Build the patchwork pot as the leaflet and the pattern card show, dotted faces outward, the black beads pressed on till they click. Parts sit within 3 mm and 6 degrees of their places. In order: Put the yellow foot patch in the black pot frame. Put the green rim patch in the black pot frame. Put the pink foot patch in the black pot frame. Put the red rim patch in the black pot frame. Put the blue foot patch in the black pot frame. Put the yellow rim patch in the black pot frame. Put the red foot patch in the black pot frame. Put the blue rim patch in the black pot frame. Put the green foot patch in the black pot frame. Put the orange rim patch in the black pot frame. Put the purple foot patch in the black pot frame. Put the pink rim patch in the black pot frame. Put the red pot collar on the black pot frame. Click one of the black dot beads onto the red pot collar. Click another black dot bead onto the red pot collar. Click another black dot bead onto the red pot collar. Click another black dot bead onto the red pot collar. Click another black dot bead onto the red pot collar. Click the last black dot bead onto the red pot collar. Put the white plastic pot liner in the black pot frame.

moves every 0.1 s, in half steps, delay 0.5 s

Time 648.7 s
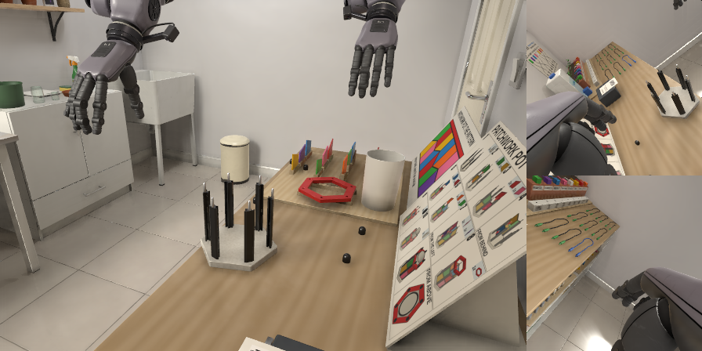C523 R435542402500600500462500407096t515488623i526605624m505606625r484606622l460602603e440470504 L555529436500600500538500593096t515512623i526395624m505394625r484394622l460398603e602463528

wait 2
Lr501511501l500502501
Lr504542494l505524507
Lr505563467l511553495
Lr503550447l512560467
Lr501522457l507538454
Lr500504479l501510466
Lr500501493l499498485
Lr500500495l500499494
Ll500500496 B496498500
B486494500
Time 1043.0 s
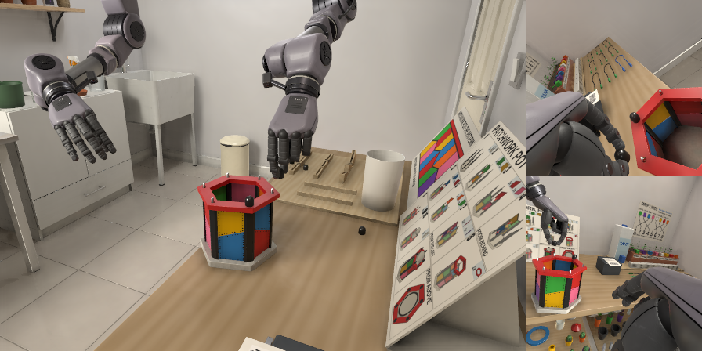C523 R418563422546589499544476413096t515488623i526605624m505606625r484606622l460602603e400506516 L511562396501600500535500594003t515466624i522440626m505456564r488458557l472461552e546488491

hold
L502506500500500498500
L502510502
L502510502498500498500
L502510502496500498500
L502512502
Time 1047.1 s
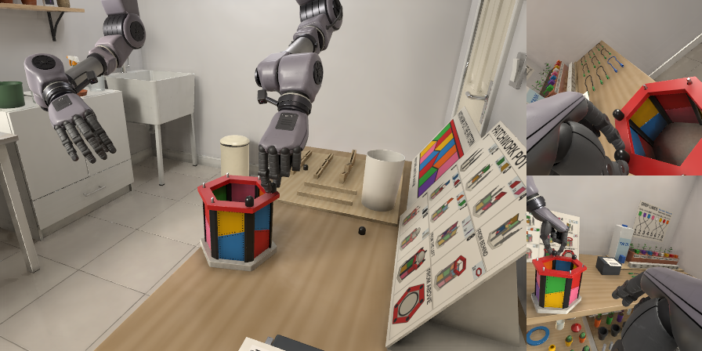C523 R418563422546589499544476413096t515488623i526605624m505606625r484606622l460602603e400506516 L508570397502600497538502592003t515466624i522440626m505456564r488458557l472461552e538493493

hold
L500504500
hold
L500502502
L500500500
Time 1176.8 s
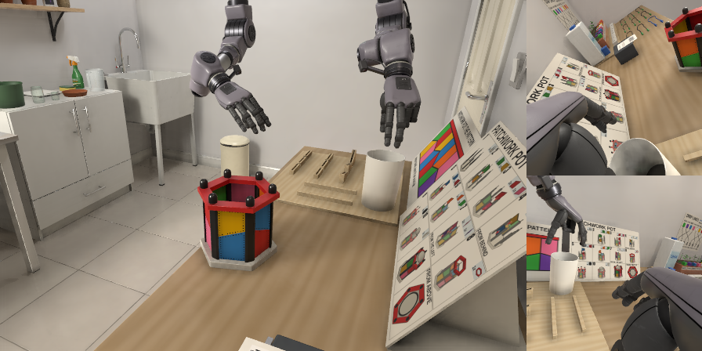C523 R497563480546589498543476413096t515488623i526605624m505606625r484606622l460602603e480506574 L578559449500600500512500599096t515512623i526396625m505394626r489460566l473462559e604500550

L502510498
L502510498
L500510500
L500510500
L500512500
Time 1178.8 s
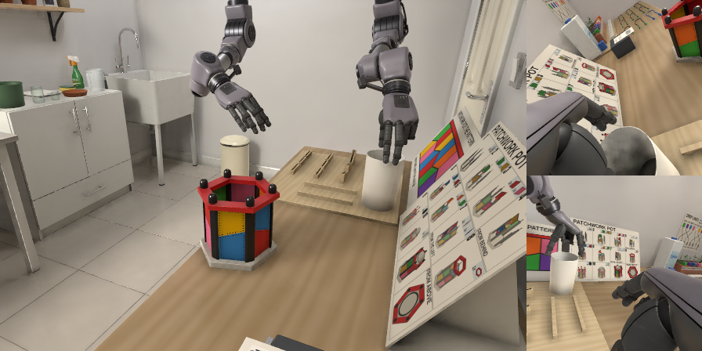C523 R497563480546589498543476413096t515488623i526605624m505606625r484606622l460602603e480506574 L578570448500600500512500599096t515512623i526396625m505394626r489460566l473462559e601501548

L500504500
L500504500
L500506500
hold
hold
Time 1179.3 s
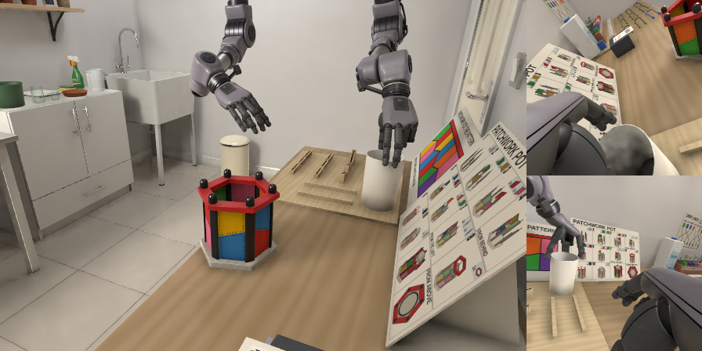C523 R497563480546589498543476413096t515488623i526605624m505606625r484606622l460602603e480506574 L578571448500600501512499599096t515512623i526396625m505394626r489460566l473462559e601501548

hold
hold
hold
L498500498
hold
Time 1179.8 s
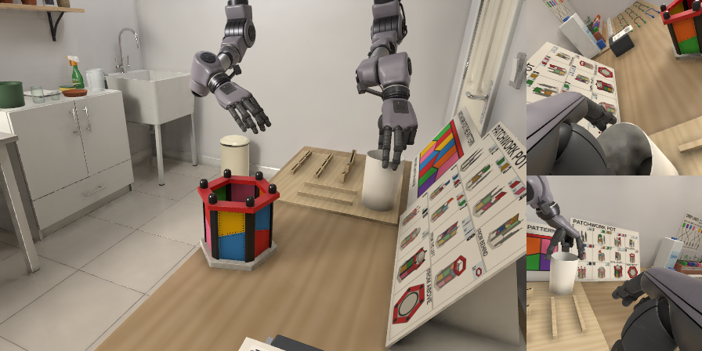C523 R497563480546589498543476413096t515488623i526605624m505606625r484606622l460602603e480506574 L578572448500600500512500599096t515512623i526396625m505394626r489460566l473462559e600501548

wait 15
Lt500498501i500501500
Lt500491502i500504501m500504500
Lt500490501i500504500m500505499
Lt500493501m500504500
Lt500501500i501495498m500505500
Lm500506500
hold
Lm500505500
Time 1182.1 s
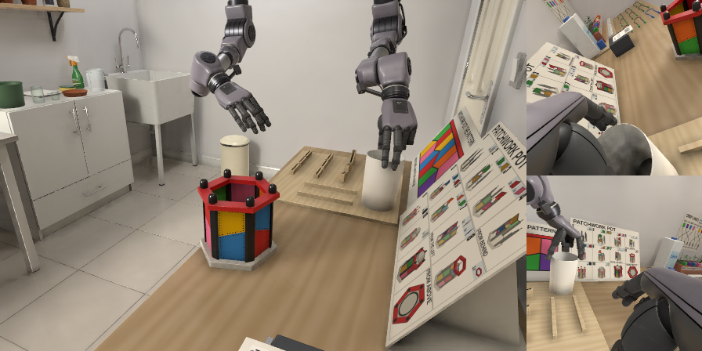C523 R497563480546589498543476413096t515488623i526605624m505606625r484606622l460602603e480506574 L578572448500600500512500599094t515507624i525402627m505396625r489460566l473462559e600501547

Lm500505500
Lt501496501i500496499m500501500
Lt501491502i500499500m500502500r500500499l500500499
Lt500486502i500501500m500504500r500500497l500500497
L500498500t500489502m500506500
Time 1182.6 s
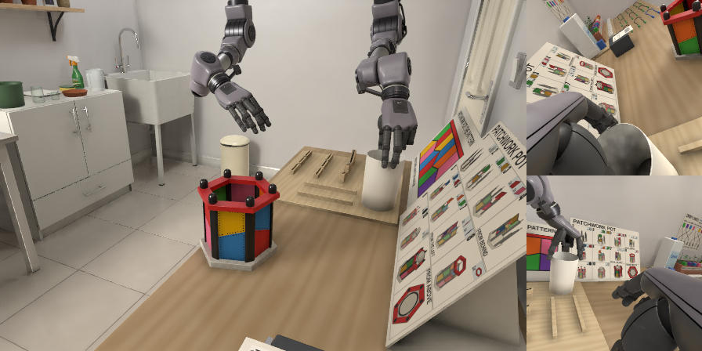C523 R497563480546589498543476413096t515488623i526605624m505606625r484606622l460602603e480506574 L578572448500600500512500599091t514508624i525401626m505404625r489460566l473462559e600501547

L500494500t499492501m500508500r500500497
L502492500i500502500m500510500r500500497l500500498
L502494500l500500498
L500494500t500492501m500509500r500500497l500500498
L500490500i500499500l500499498
L500488500i500500501m500508500r500499497l500499498
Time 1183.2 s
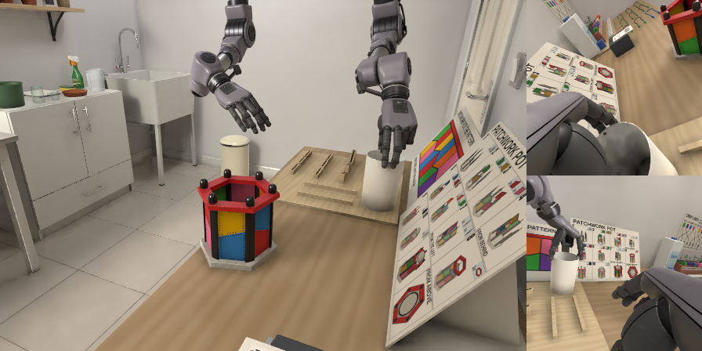C523 R497563480546589498543476413096t515488623i526605624m505606625r484606622l460602603e480506574 L578572448500600500512500599087t515503625i525401626m505403625r489460564l473462557e600501547

L502488500
L502488500r500499498l500499498
L500488498
L500492498
Lr500499499l500499499
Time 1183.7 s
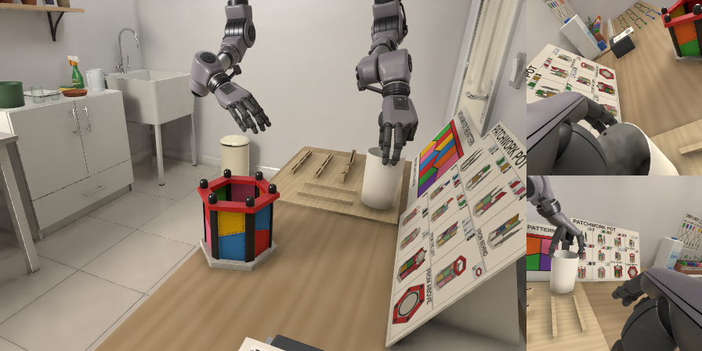C523 R497563480546589498543476413096t515488623i526605624m505606625r484606622l460602603e480506574 L578570448500600500512500599087t515504625i525402626m505404625r489460559l473462554e601501548

hold
hold
L500490502
L500480502
L500470500
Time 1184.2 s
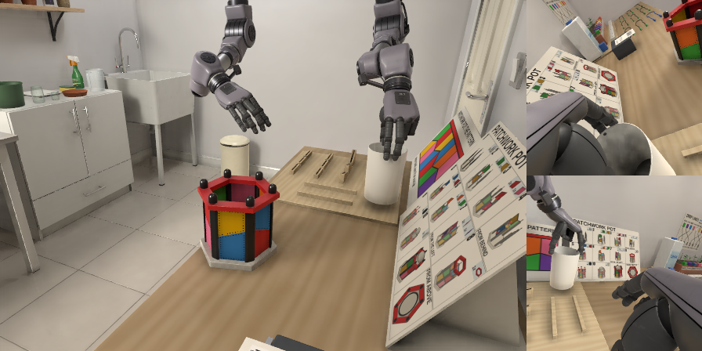C523 R497563480546589498543476413096t515488623i526605624m505606625r484606622l460602603e480506574 L578567448500600500512500599087t515504625i525401627m505404625r488459557l472461551e602501548

L498462498
L498452498
L500450500
L500450500
L500448500
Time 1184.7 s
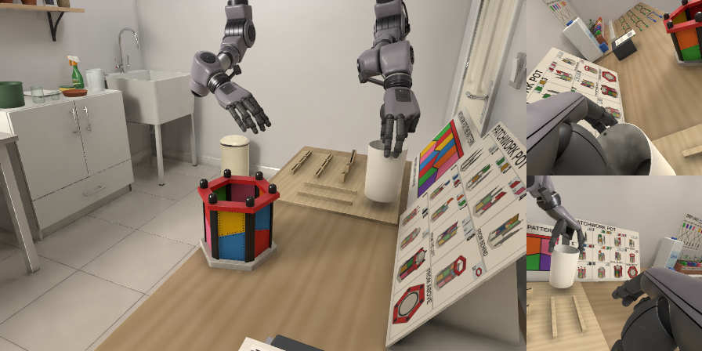C523 R497563480546589498543476413096t515488623i526605624m505606625r484606622l460602603e480506574 L578565448500600500512500599087t515504625i525401627m505404625r488458556l472460551e603500549

L500446498
L502446500
L500448500t499492501r500499500
L500448500
L500452500
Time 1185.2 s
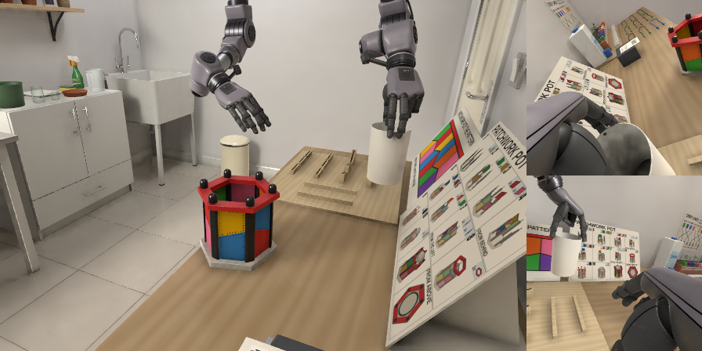C523 R497563480547588498543476413096t515488623i526605624m505606625r484606622l460602603e480506574 L578553448500600500511500599087t515504625i525401627m505404625r488458556l472460550e607498549

L500458502
L500466500
L500476498
L500486498
hold
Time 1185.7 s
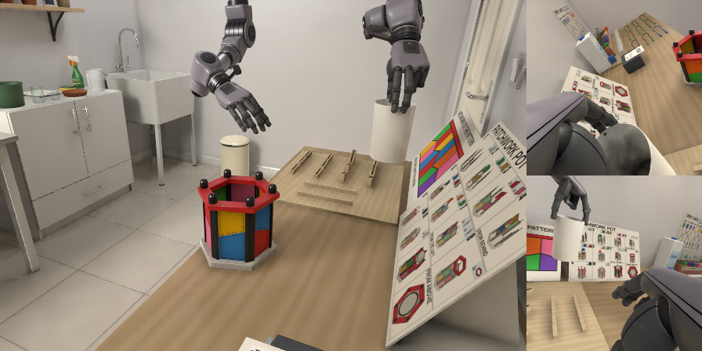C523 R497563480547589498543476413096t515488623i526605624m505606625r484606622l460602603e480506574 L578538448500600500512500599087t514504624i525402627m505404625r488457556l472460550e614496547

hold
hold
B502498500
B507494500
B515488500
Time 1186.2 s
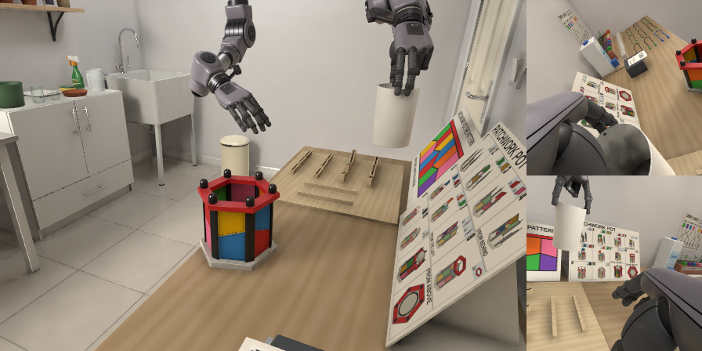C523 R497563480546589498543476413096t515488623i526605624m505606625r484606622l460602603e480506574 L578530448500600500512500599087t514504624i525402627m505404625r488457556l472460551e618494544

B523482500
B530477501
B536472501
B542467501
B546463500
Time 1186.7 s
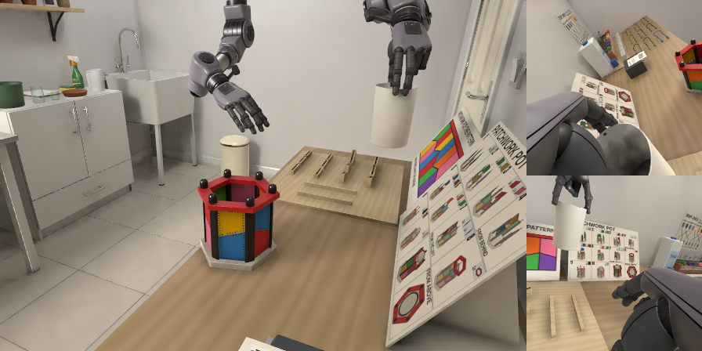C523 R494563479547588498543476413096t515488623i526605624m505606625r484606622l460602603e476506572 L575530446500600501512499599087t514504624i525402627m505404625r488457556l472460550e615494542

B549461500
B551459501
Lt501492501 B552458501
B553458501
B552458501
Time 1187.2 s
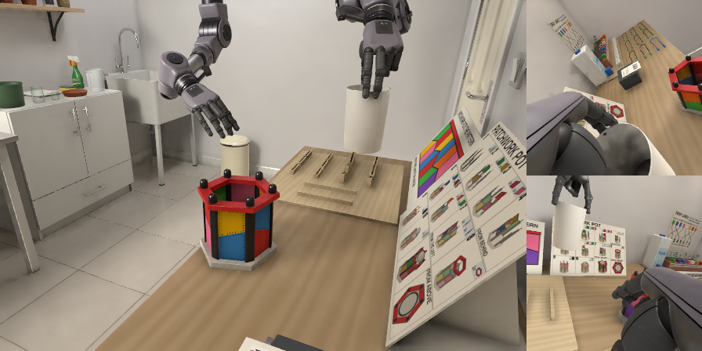C523 R473563467546589498543476413096t515488623i526605624m505606625r484606622l460602603e459506563 L555530435500600500511500599087t514504624i525402627m505404625r488457556l472460550e598494533

B549461501
B546463501
B542467500
B536471500
B529477500
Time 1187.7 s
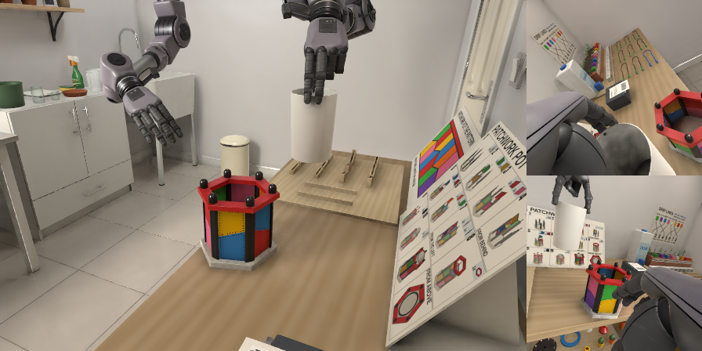C523 R442563449546589498544476413096t515488623i526605624m505606625r484606622l460602603e428506545 L523530418500600500511500599087t515504624i525402627m505404625r488457556l472460551e566494516

B523482501
B516487501
B508494500
hold
hold
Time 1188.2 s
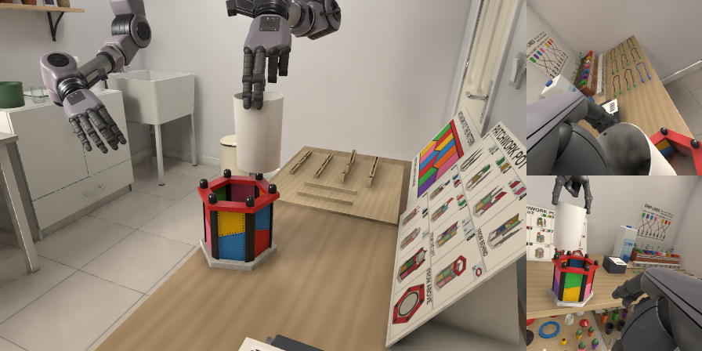C523 R416563435546589499544476413096t515488623i526605624m505606625r484606622l460602603e400506530 L498530404500600500511500599087t515504624i525402627m505404625r488457556l472460550e539494501

hold
hold
hold
hold
L500502498
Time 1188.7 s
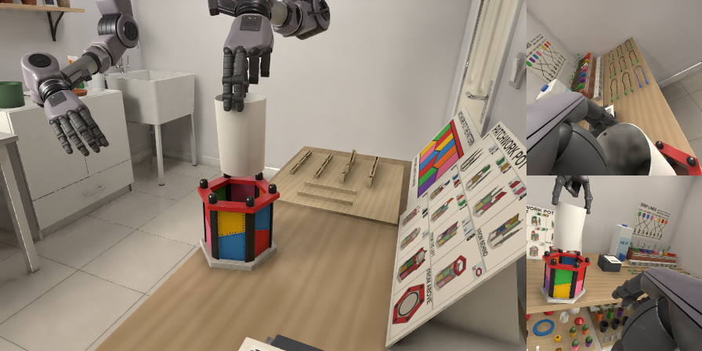C523 R410563432547588499544476413096t515488623i526605624m505606625r484606622l460602603e392506525 L492530400500600500511499599087t515504624i525402627m505404625r488457556l472460550e531494496

L498506496
L496510496500500502500
L496510496t499492501
L496508496
L496508496500500502500
L496510496
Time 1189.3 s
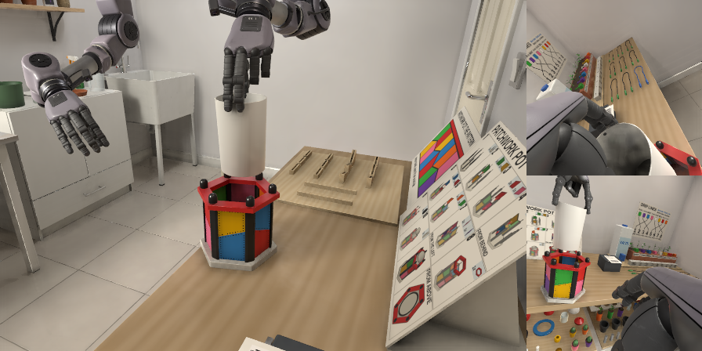C523 R410563432546589499544476413096t515488623i526605624m505606625r484606622l460602603e392506525 L492531400500600501511499599087t515504624i525402627m505404625r488457556l472460550e530495496

L498510496
L498508498
L500508500
L500510500
L500510500
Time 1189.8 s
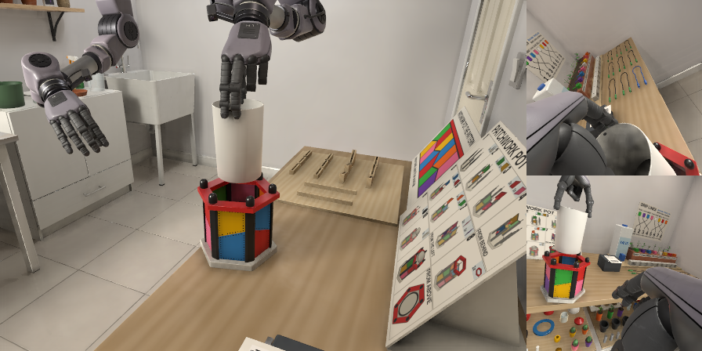C523 R410563432546589499544476413096t515488623i526605624m505606625r484606622l460602603e392506525 L491533399499600501511499599087t514504624i525402627m505404625r488457556l472460550e528496496

L500510500
L500510500
L500508500
L500508500
L502510500
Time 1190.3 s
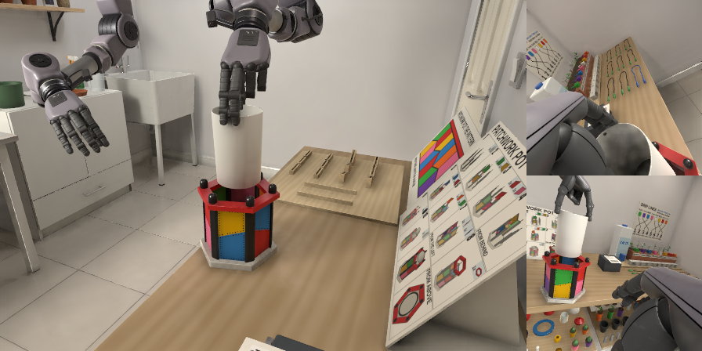C523 R410563432546589499544476413096t515488623i526605624m505606625r484606622l460602603e392506525 L490536399499600501511499599087t514504624i525402627m505404625r488457556l472460550e526497497

L502510500
L500510500
L500510500
L500510500
L500510500t501492502
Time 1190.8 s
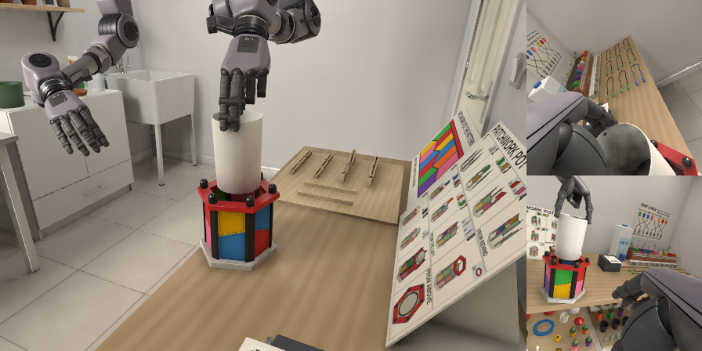C523 R410563432546589499544476413096t515488623i526605624m505606625r484606622l460602603e392506525 L490538399499600501511499599087t514504624i525402627m505404625r488457556l472460551e525497497

L498510500
L498510500
L500512500
L502512500
L502510500
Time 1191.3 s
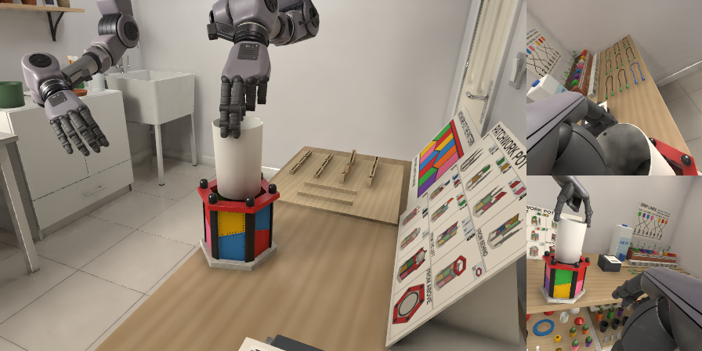C523 R410563432546589499544476413096t515488623i526605624m505606625r484606622l460602603e392506525 L490541399499600501511499599087t514504624i525402627m505404625r488457556l472460550e524497498

L500510500
L500510500
L500510498
L500512500
L498512500
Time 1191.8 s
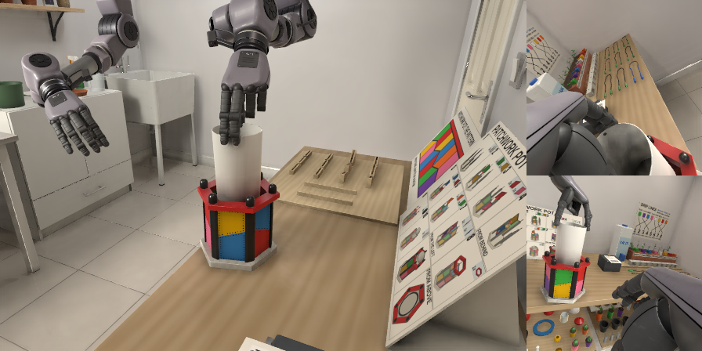C523 R410563432546589499544476413096t515488623i526605624m505606625r484606622l460602603e392506525 L490544398499600501511499599087t515504625i525402627m505404625r488457556l472460550e523498499

L498510500
L500510500t499492501
L502510500
L502512500
L500510500
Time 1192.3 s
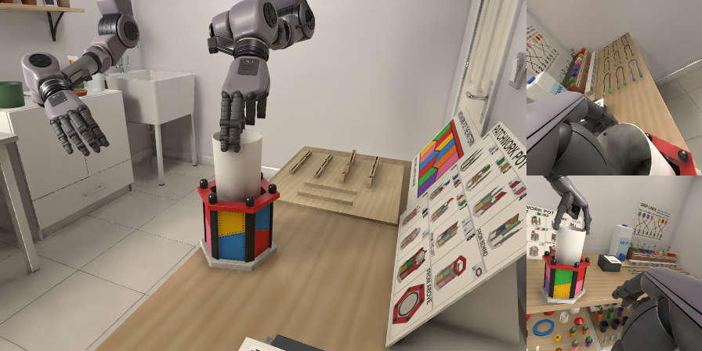C523 R410563432546589499544476413096t515488623i526605624m505606625r484606622l460602603e392506525 L490548399499600501511499599087t515504625i525402627m505404625r488457556l472460550e521499499

L498510500
L500510500
L500510500
L500510500
L500512500
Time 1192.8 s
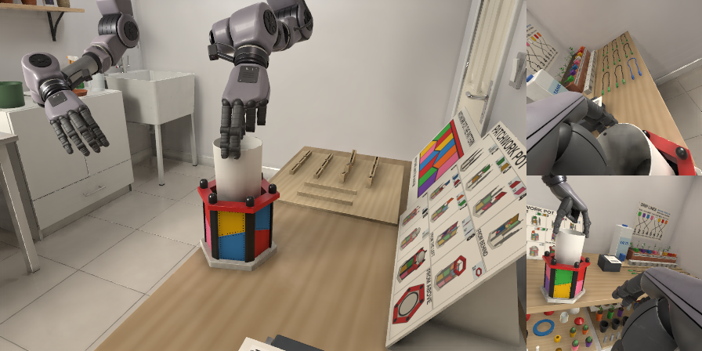C523 R410563432546589499544476413096t515488623i526605624m505606625r484606622l460602603e392506525 L490551398499600501511499599087t514504625i525402627m505404625r488457556l472460550e520499499

L500512500
L500510500
L498510498
L500510500
L500510500
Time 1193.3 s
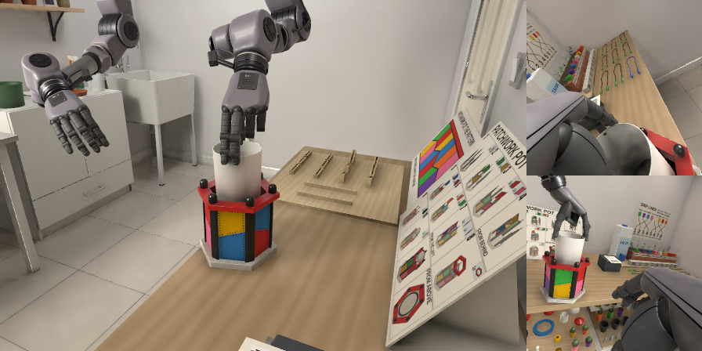C523 R410563432546589499544476413096t515488623i526605624m505606625r484606622l460602603e392506525 L490553399499600501511499599087t514504625i525402627m505404625r488457556l472460550e519499500

L502512500
L500510498
L500510500
L500510502
L500510502
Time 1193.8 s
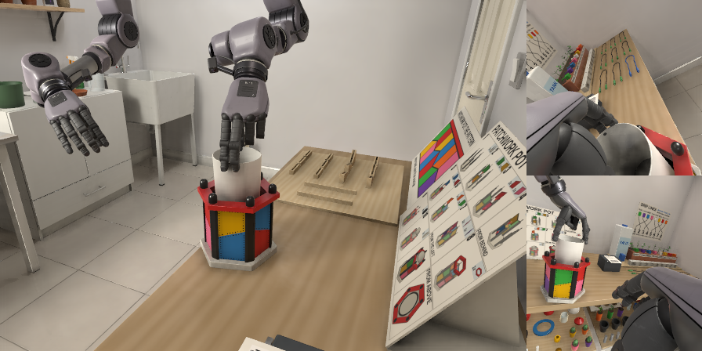C523 R410563432546589499544476413096t515488623i526605624m505606625r484606622l460602603e392506525 L490557398499600501511499599087t514504625i525402627m505404625r488457556l472460550e518500500

L500510500
L500512498
L500512498
L500512500
L502510500
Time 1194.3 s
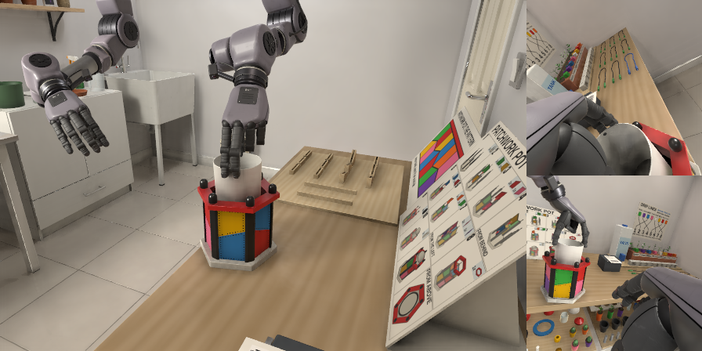C523 R410563432546589499544476413096t515488623i526605624m505606625r484606622l460602603e392506525 L490560399499600501511499599087t514504625i525402627m505404625r488457556l472460550e517500500

L502510500
L500510498
L498510500t501493501
L498512500
L500512500
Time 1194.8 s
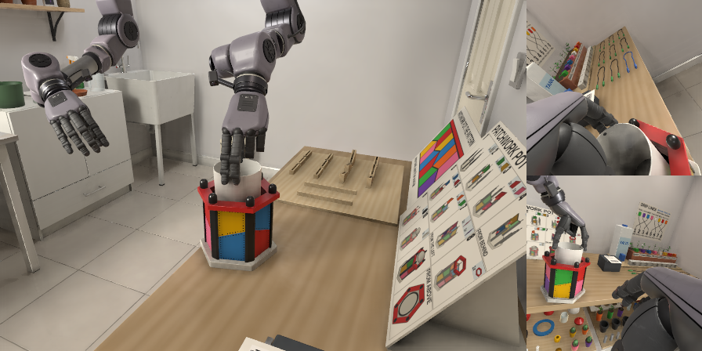C523 R410563432546589499544476413096t515488623i526605624m505606625r484606622l460602603e392506525 L490563398499600501511499599087t514504625i525402627m505404625r488457556l472460551e516501499

L502510500
L502510500
L500510500
L500506500
L500502500
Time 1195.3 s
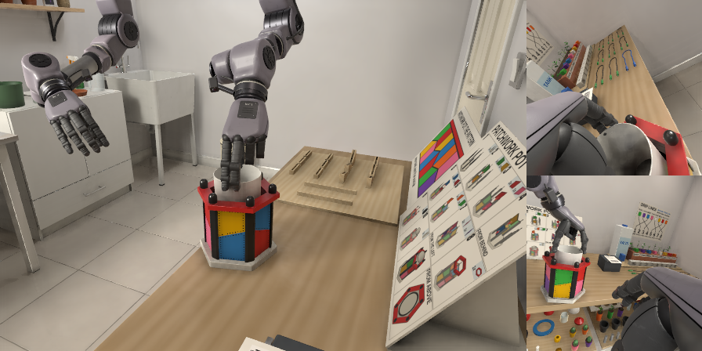C523 R410563432546589499544476413096t515488623i526605624m505606625r484606622l460602603e392506525 L490566398499600501511499599087t515504625i525402627m505404625r488457556l472460551e514501499

hold
hold
Lt499492501
hold
L502500502
